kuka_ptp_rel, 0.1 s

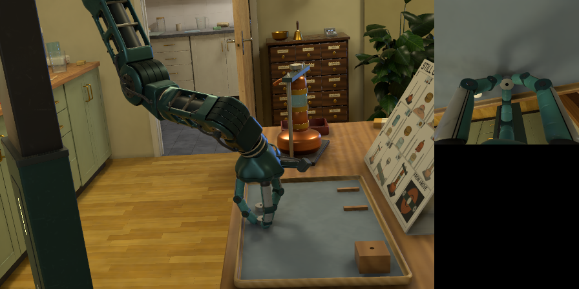R joints 78 23 64 40 -87 90, 237 -405 20, 0 0 -100, -98 -18 0, 20, tips 0 -18 152, 17 10 152, -15 8 152. Torso joints 843. Base. Camera -284 -1184 484, 46 83 -30, 86 -50 -9

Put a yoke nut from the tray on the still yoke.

PTP_REL {A1 -0.03, A2 0.01, A3 0.04, A4 0.00, A5 -0.02, A6 0.06}
GRIP(4.6)
